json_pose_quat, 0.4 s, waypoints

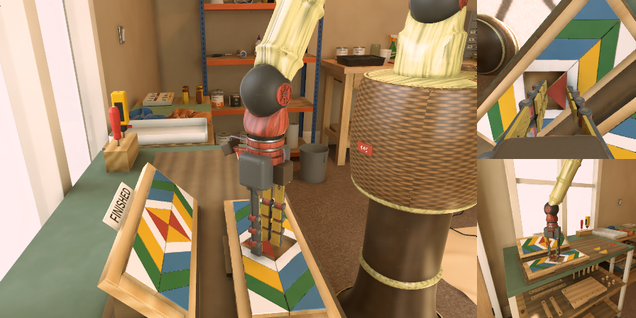R 605 237 60, 0 0 -100, 84 55 0, 36. Base. Camera 837 759 445, -31 -88 -37, -94 34 -1
{"arm": {"position": [0.605, 0.237, 0.060], "rotation": [0.001, -0.476, -0.879, 0.000], "gripper": 0.036}, "base": [0.000, 0.000, 0.000]}

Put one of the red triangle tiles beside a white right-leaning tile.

{"arm": {"position": [0.606, 0.237, 0.059], "gripper": 0.051}}
